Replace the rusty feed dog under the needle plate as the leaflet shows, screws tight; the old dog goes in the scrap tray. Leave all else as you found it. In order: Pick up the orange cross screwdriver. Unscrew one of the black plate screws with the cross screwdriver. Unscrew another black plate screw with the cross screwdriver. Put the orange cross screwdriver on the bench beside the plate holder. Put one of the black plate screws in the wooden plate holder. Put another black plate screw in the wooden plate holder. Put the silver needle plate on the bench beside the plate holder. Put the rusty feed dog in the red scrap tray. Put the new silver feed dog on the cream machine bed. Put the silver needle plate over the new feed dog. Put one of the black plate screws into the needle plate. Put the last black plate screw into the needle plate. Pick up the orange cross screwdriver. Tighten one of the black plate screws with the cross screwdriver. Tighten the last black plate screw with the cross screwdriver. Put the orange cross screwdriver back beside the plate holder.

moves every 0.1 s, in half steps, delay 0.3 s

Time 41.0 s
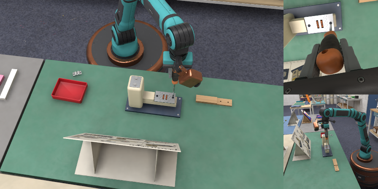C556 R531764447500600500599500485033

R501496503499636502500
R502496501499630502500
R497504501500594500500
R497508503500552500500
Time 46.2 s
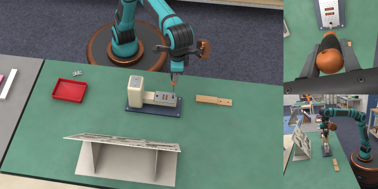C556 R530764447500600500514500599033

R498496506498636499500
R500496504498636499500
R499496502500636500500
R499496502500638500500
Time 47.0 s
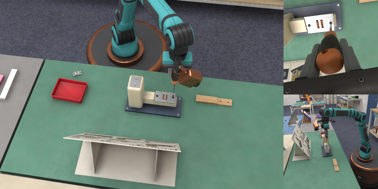C556 R530764447501600500599499485033

R497498501500636500500
R498498499500630500500
R499502502500594500500
R499508502500552500500
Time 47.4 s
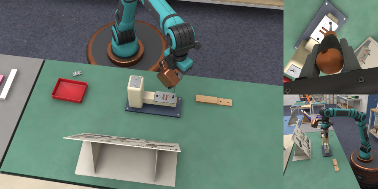C556 R531764447500600500552500414033

R499512504
R497512503500498500500
R497508503500458500500
R499502504500414500500
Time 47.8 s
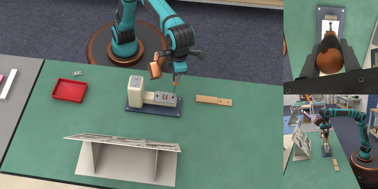C556 R531766447500600500513500401033

R497500503500380500500
R497500503500368500500
R497500503500364500500
R497500503500362500500
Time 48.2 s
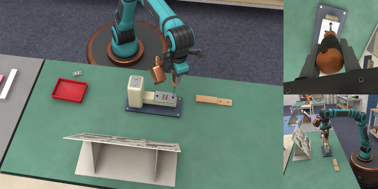C556 R531767447500600500548500412033

R497500501500362500500
R497500501500362500500
R494500504498362499500
R495500502498362499500
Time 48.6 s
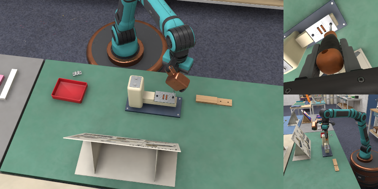C556 R531767447500600500592500462033

R493500502499362497500
R496500500500362500500
R496500499500362500500
R496500499500362500500
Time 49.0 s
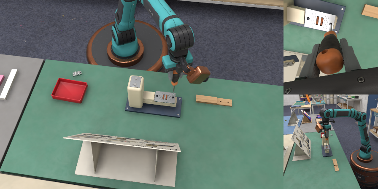C556 R530767448500600500588500547033

R498500499500364500500
R498500499500364500500
R499500497500362500500
R499500497500362500500
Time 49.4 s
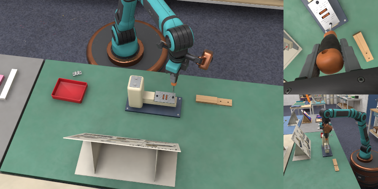C556 R530767447500600500538500593033

R499500497500362500500
R499500502498362499500
R499500502498362499500
R499500502498362499500
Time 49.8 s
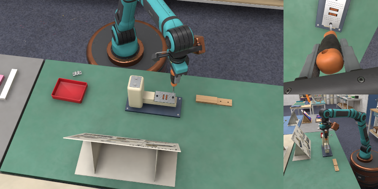C556 R530767447500600501462499592033

R500500500500362500500
R500500500500370500500
R504496501499406502500
R503490503
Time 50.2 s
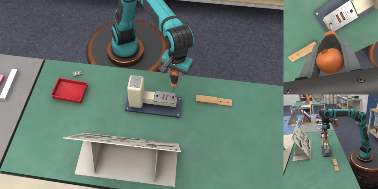C556 R530767447500600500404500529033

R501484503
R499478504
R497480503499500497500
R497488503
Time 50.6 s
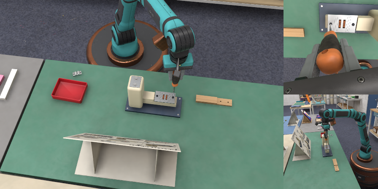C556 R531766446499600500401499488033

hold
hold
hold
R497496503500544500500
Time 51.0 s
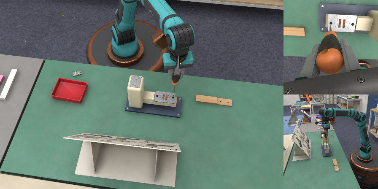C556 R530764446500600500401500488033

R497496503500586500500
R497496503500622500500
R497496503500632500500
R495496502501636498500
R494496504499638497500
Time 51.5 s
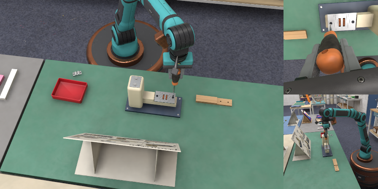C556 R530764446499600500400499507033

R497496503498638499500
R498496506498638499500
R499496504500636500500
R498498506498636499500
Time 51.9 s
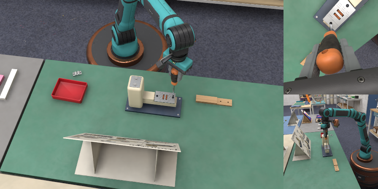C556 R530764446499600501433499574033

R498496506498636499500
R498496506498638499500
R500496506498638499500
R500496504498638499500
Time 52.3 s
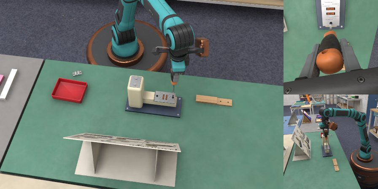C556 R530764447499600501505499600033

R500496504498636499500
R500496500500636500500
R499496502500638500500
R499498502500638500500
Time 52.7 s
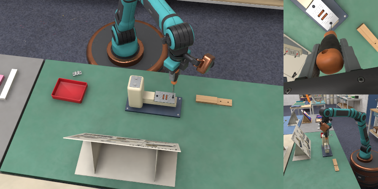C556 R530764447500600500580500559033

R501496503499638502500
R502496505497636501500
R502496501499636502500
R500496500500636500500
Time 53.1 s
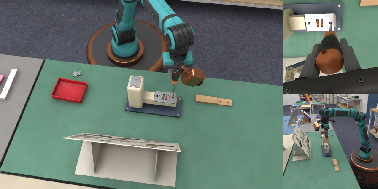C556 R530764447500600500599500485033

R498496499500638500500
R497498501500630500500
R497502503500594500500
R497508503
